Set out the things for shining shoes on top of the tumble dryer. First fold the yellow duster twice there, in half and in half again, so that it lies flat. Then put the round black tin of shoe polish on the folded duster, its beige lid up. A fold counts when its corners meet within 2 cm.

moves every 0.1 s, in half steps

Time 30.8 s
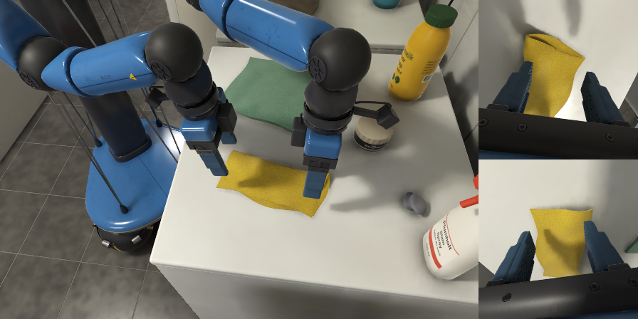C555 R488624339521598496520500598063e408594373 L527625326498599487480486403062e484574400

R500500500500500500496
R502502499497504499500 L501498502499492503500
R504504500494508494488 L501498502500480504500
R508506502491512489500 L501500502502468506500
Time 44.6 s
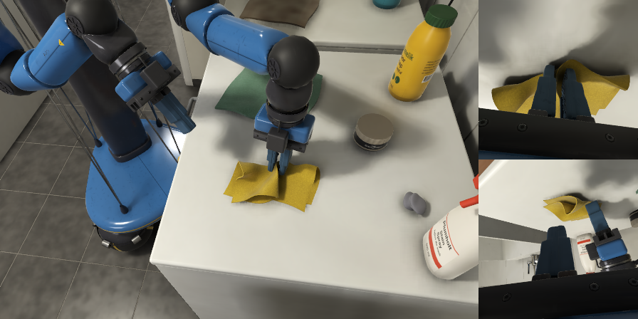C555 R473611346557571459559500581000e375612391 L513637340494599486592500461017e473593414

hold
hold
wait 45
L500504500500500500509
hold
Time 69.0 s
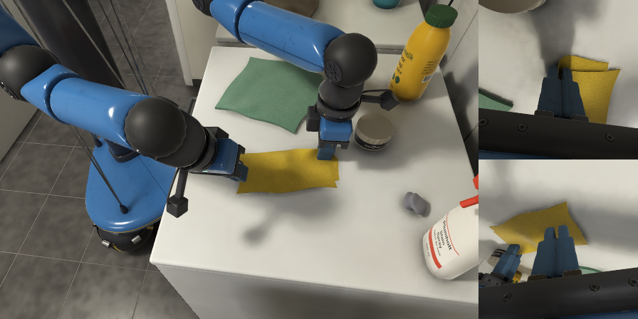C555 R496628332542587524412534532004e406590362 L537637348500600500490500401004e486582409

R513502513
R526504529501500497500
R536506541 L499502503
R540506551499502498500
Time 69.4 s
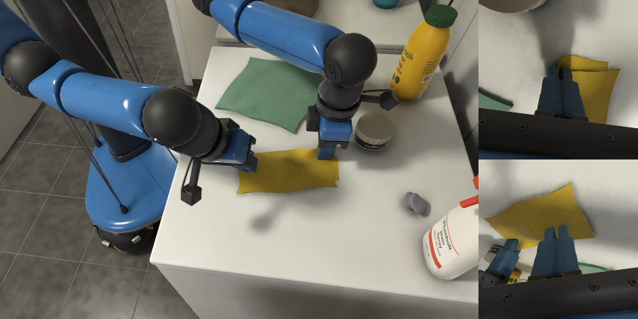C555 R502629339543587525412535532004e408590365 L537637348500600500490500401004e486582409

R542506551498502497500
R540508548498500497500
R532514539
R523520528
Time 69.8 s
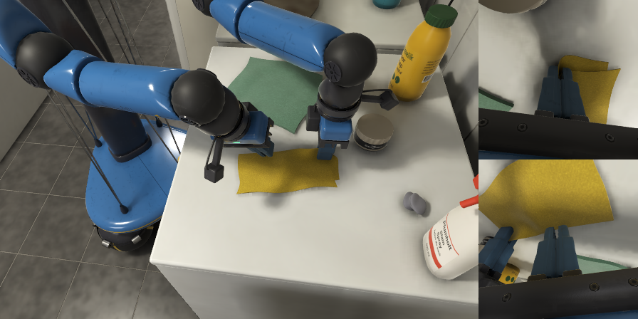C555 R509632349545586523413537532004e411589369 L537637348500600500490500401004e486582409

R511524514
R502522503 L498502501
R493514500 L493500500498500501500
R484504501 L486498500494500502500
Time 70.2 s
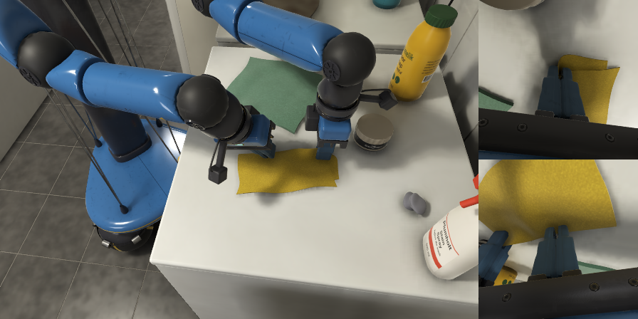C555 R510635350545586523413537532004e412589370 L536636348500600499490499401004e485583409

R472504504500500500500 L474496500487502501497
R463504505 L462496500481504503500
R457504506 L457498499479504504500
R455504507 L458498501479504504509
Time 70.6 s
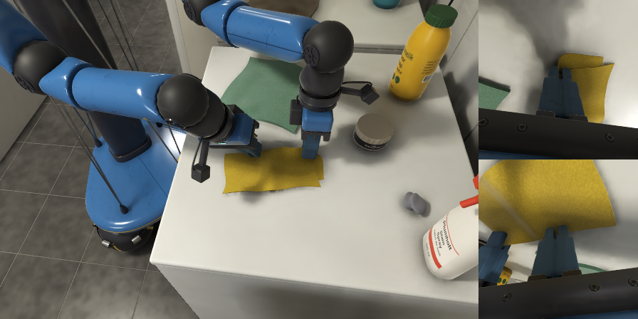C555 R503635350546586523413538532004e405595372 L529636348499599487488486402003e480591416

R458504505 L461498499479504504500
R475504502 L478500500487502501500
R491504501 L493500500
hold
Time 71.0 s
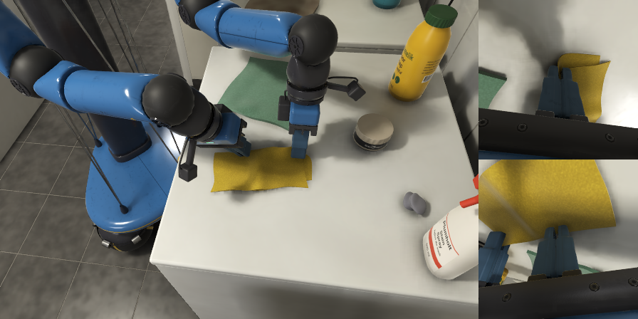C555 R498635351546586523413538532004e401598374 L524635348497597477486477404003e476597421

hold
R500500500500500500500
hold
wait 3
R494502502 L493498500496500500500
